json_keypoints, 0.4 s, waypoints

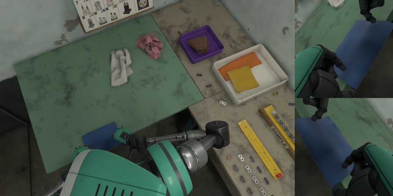R 287 -91 855, 9 6 -99, 85 51 11, 26, tips 15 19 124, 15 76 126, 6 44 75, -10 40 66, -21 39 60. L 286 79 855, 10 -6 -99, -85 51 -11, 26, tips 15 -18 124, 15 -75 126, 6 -43 74, -10 -41 66, -22 -40 59. Base. Camera -13 -105 2042, 35 -17 -92, -44 -90 0
{"right": {"points": [275.2, -98.4, 974.0, 266.9, -102.6, 852.2, 306.2, -79.0, 857.4], "thumb": [14.6, 18.5, 124.5], "index": [15.4, 75.6, 125.8], "middle": [6.3, 43.8, 74.5], "ring": [-9.9, 40.0, 66.2], "little": [-20.9, 39.3, 59.8]}, "left": {"points": [274.8, 86.6, 974.1, 266.5, 91.2, 852.2, 305.9, 67.7, 857.4], "thumb": [14.6, -18.0, 124.4], "index": [14.7, -75.2, 125.8], "middle": [6.4, -43.2, 74.3], "ring": [-10.0, -40.5, 66.3], "little": [-21.5, -39.6, 59.2]}, "base": [0.0, 0.0, 0.000]}

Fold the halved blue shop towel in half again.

{"right": {"points": [239.6, -108.6, 958.6, 259.4, -95.0, 838.7, 298.4, -75.7, 856.6], "thumb": [15.6, 17.5, 124.5], "index": [15.4, 75.9, 125.8], "middle": [6.3, 43.1, 74.3], "ring": [-9.9, 40.0, 65.8], "little": [-21.2, 39.4, 59.5]}, "left": {"points": [239.2, 98.3, 958.2, 258.9, 84.5, 838.4, 297.6, 65.6, 856.0], "thumb": [14.7, -18.1, 124.4], "index": [14.6, -75.3, 125.8], "ring": [-10.0, -40.7, 65.9], "little": [-21.4, -39.6, 59.3]}, "base": [-0.1, 0.0, 0.000]}
